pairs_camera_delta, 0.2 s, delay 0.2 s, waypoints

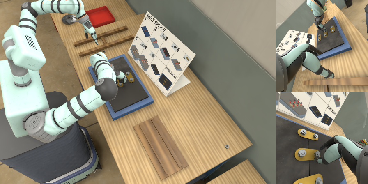R -100 -54 1203, 0 56 83, 98 16 -11, 17, tips 13 19 105, 13 60 106, 5 36 62. L -278 -314 1271, -2 56 83, -79 -52 33, 50, tips 13 3 105, 13 -81 106, 5 -36 63. Base. Camera 1887, 0 -55 -83

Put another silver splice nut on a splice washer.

R: position x=+0 y=+0 z=-36 rotation rx=-0.1 ry=-4.4 rz=-6.6 grip=+1 thumb thumb_x=+0 thumb_y=+0 thumb_z=+0 index index_x=+0 index_y=+0 index_z=+0 middle middle_x=+0 middle_y=+0 middle_z=+0 | L: position x=+4 y=+1 z=+9 rotation rx=+0.3 ry=-3.0 rz=-5.3 grip=-25 thumb thumb_x=+0 thumb_y=-20 thumb_z=+0 index index_x=+0 index_y=+16 index_z=+0 middle middle_x=+0 middle_y=+0 middle_z=+1 | base forward=+0 left=+0 turn_left=+0.0
